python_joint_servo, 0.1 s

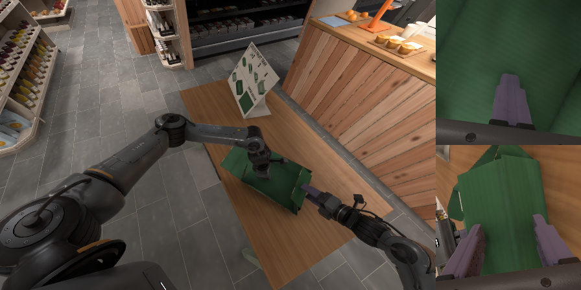R joints 48 44 -54 85 -51 6 -64, 590 -129 75, 29 74 -61, 9 -65 -75, 61. L joints 69 26 -85 81 -57 -11 -107, 564 33 19, 18 -39 -90, -90 -43 0, 0. Torso joints 386. Base. Camera 213 46 706, 40 36 -84, 66 -75 0
right.servo_j([0.834, 0.761, -0.949, 1.487, -0.885, 0.112, -1.111])
right.gripper.move(0.061)
left.servo_j([1.213, 0.452, -1.489, 1.417, -1.001, -0.193, -1.875])
left.gripper.move(0.000)
torso.move(0.386)
base.move(0.000, 0.000, 0.000)

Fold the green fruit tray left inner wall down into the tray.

right.servo_j([0.844, 0.763, -0.981, 1.540, -0.892, -0.006, -1.102])
right.gripper.move(0.060)
left.servo_j([1.200, 0.449, -1.497, 1.411, -0.990, -0.199, -1.881])
left.gripper.move(0.001)
torso.move(0.385)
